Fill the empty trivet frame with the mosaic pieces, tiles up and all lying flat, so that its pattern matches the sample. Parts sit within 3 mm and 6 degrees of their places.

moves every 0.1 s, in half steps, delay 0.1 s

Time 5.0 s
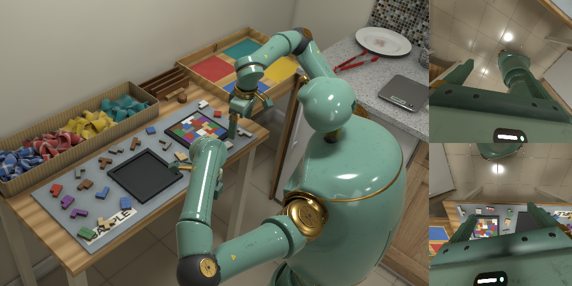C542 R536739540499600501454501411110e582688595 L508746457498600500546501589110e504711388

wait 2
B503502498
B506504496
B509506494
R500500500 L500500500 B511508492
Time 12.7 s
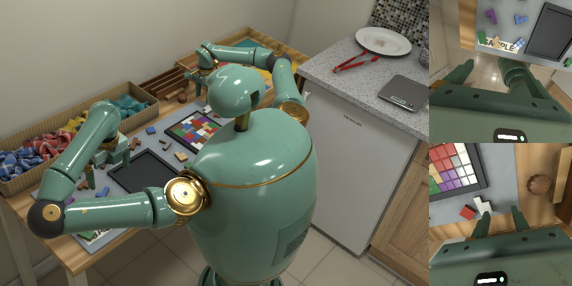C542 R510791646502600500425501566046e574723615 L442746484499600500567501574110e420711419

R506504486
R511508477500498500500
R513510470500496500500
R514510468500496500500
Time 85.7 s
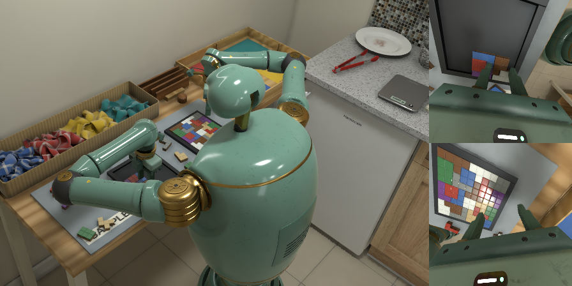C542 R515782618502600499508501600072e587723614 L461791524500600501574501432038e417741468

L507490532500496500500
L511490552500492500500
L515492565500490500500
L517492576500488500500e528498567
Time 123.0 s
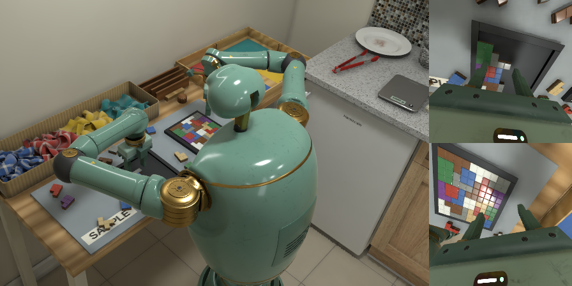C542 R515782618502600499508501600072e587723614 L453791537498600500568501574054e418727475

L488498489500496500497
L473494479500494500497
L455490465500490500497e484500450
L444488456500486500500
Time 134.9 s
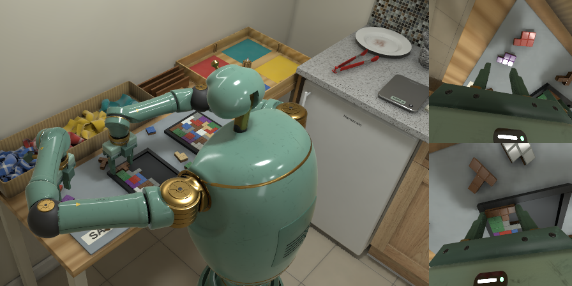C542 R440796542501600498567501574063e505736573 L401783499498600499532501595042e415725429

R500498500500500500500
R500498500501500501497
hold
hold
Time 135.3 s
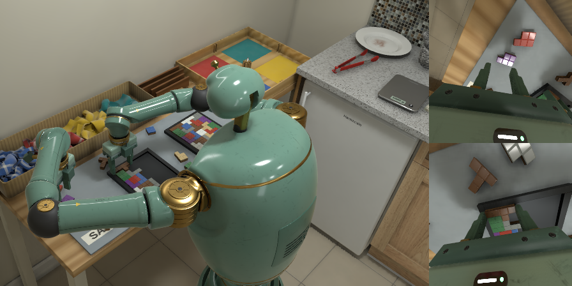C542 R440796542501600498568501574063e505736573 L401783499499600499532501595042e415725429

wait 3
R500500500
R500502500
R500506500
R501508499
R500498500
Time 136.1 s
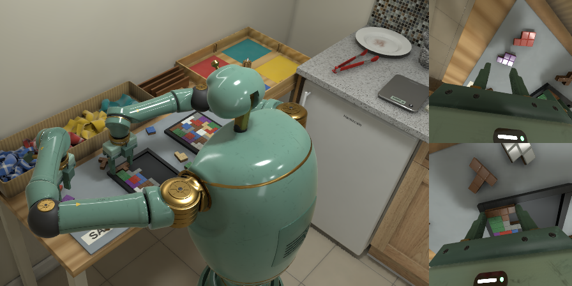C542 R439796542500600498568501574063e505736573 L401783499498600499532501595042e415725429

hold
hold
hold
hold
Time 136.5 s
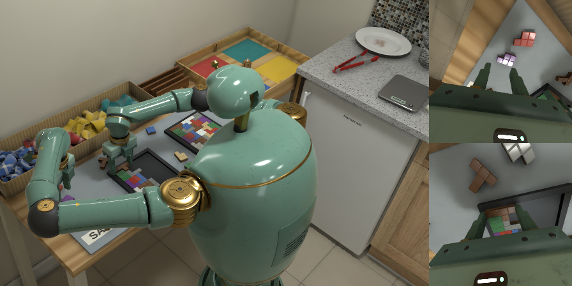C542 R439795542501600498568501574063e505736573 L401783499499600499532501595042e415725429

hold
R500500500500500500514
R500500500500500500507
R501500499
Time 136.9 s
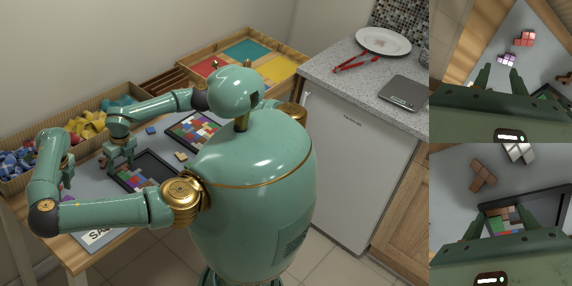C542 R439796542501600498568501574073e505736573 L401783499499600499532501595042e415725429

hold
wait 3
R501496499
R501492499
R501486501
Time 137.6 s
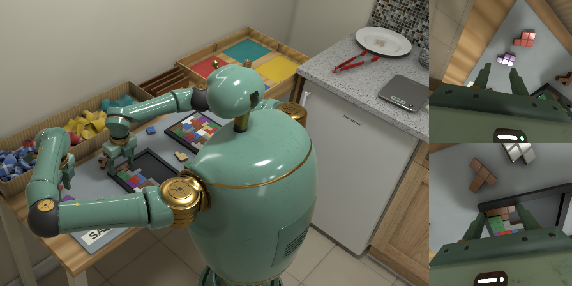C542 R439796542501600498568501574070e505736573 L401783499499600499532501595042e415725429

R501482501
R501484499
R501488499
hold
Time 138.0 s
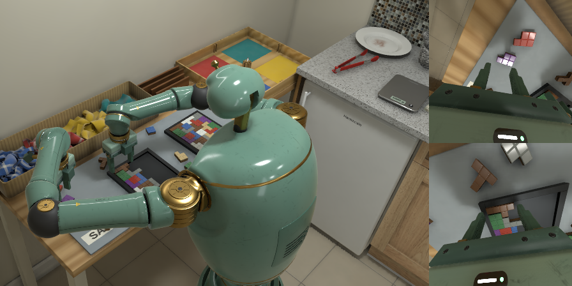C542 R440793542501600498568501574070e505734573 L401783499499600499532501595042e415725429

hold
R501498501500500500497
R505490512500502500497
R510482526500506500497
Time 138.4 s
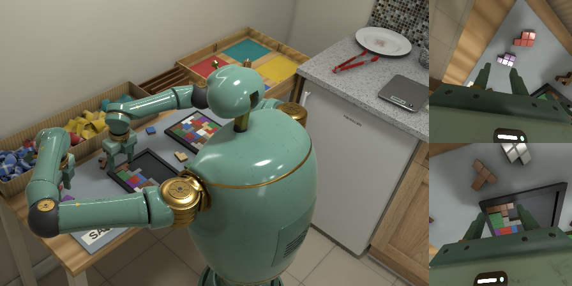C542 R440792542501600498568501574067e505734573 L401783499499600499532501595042e415725429

R517480546500510500500
R521484562500512500497
R526488574500514500500
R530490578500516500497
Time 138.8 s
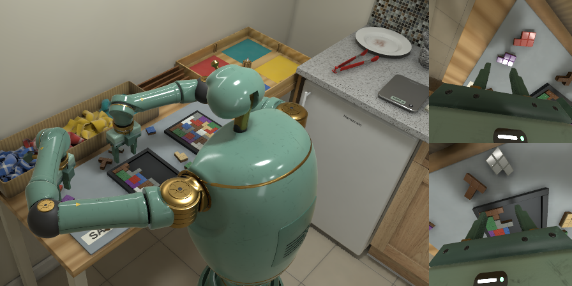C542 R442789551500600498572501569061e509732580 L401783499499600499532501595042e415725429

R532494581500516500500
R531498582500516500497
R528500582500516500500
R529500584500516500497
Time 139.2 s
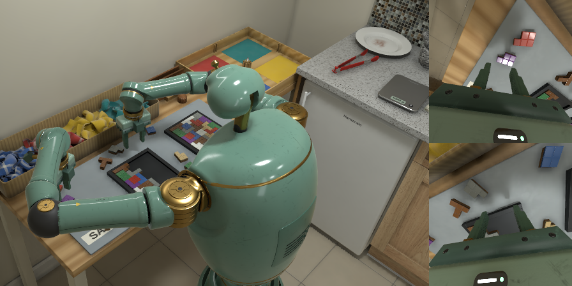C542 R449787568500600498579501561055e518731591 L401783499499600499532501595042e415725429

R529500584501516499500
R531502582501516499497
R528508577500516500500
R527514569500514500497
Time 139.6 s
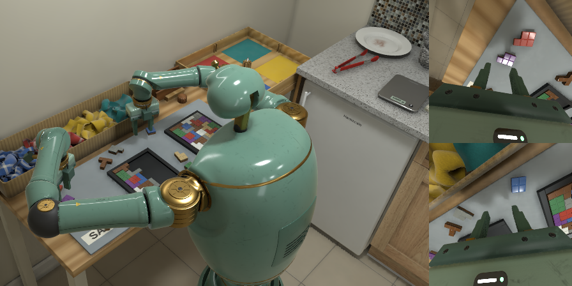C542 R454788585500600498586501551049e526731598 L401783499499600499532501595042e415725429

R522518555500510500500
R516518539501508499497
R509516519
R504514504500502500497
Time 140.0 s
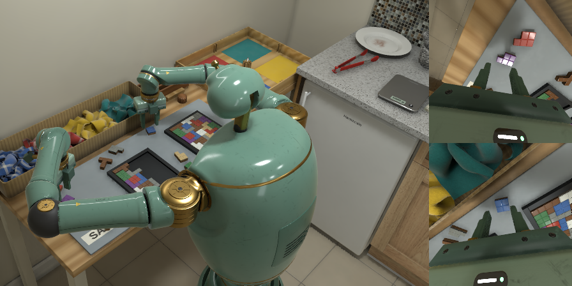C542 R459791597500600498590501544043e531732602 L401783499499600499532501595042e415725429

R501510499
R501506499
hold
hold
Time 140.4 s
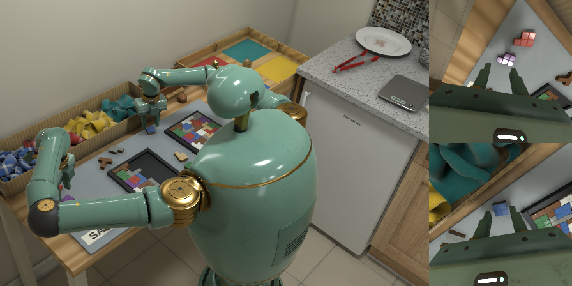C542 R459794598500600498590501543040e532734602 L401783499499600499532501595042e415725429

hold
R501504499
R500510497
R501514499
R501514499
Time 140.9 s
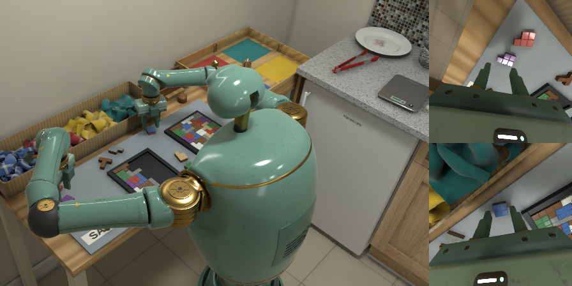C542 R459795598500600498590501543040e532735602 L401783499499600499532501595042e415725429

R501510499
R500506500
hold
hold
